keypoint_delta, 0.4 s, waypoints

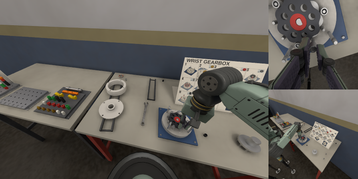R 227 392 197, 0 100 0, 82 0 -57, 12. Base. Head 12 42. Camera 487, 0 67 74, 100 0 0

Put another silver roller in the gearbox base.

R501506502509499492490499504 B500500500 E501500
